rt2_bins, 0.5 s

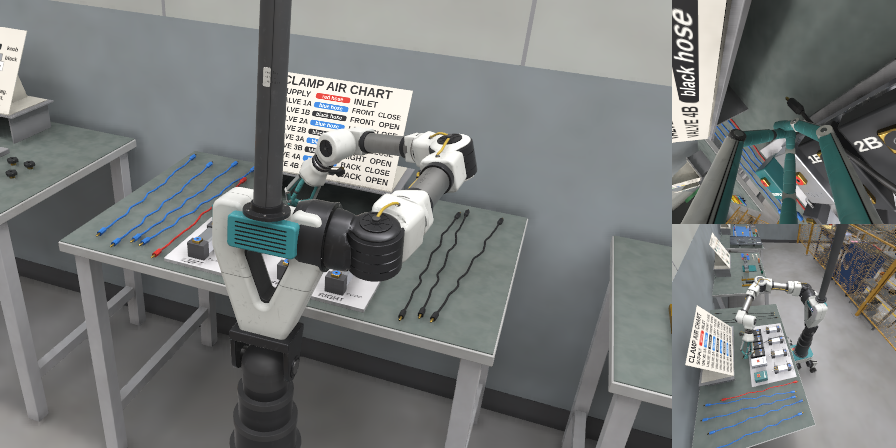R 638 192 903, 26 53 -81, -93 -10 -37, 9, tips 0 6 197, 1 -12 197, 15 3 194. Base. Camera -999 -439 1803, 84 25 -48, 31 -95 5

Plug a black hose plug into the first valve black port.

0 123 125 153 116 169 92 255 128 128 128 128 128 128 128 128 128 128 128 128
